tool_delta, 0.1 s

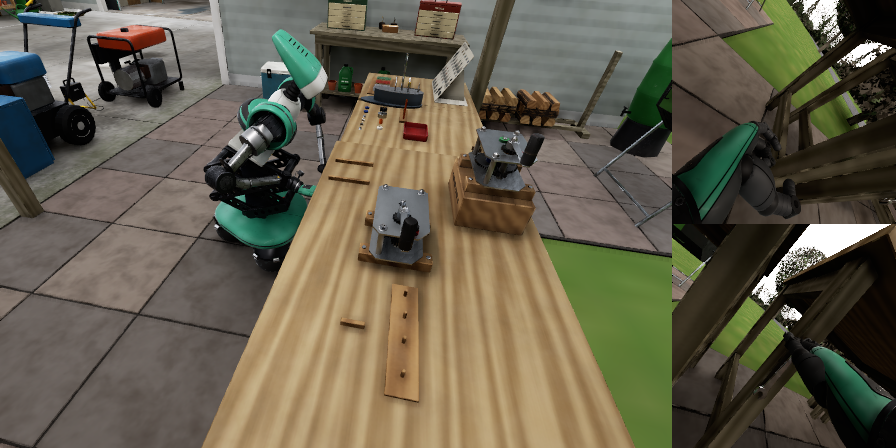R -9 927 1304, 54 80 -25, 74 -59 -32, 29, tips 55 104 74, 26 141 100, 4 155 100, -17 145 97, -40 123 85. L 88 1049 1582, 4 19 -98, -95 -30 -9, 28, tips 16 -17 107, 16 -77 108, 6 -44 74, -10 -40 66, -22 -39 59. Base. Camera 1447, 3 62 78, 100 -5 0

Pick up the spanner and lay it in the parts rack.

R500500499500500500501t500500500i501502497m501499500r500500500l500500500 L509525495491507519499i500500500m500500500r500500500l500500499
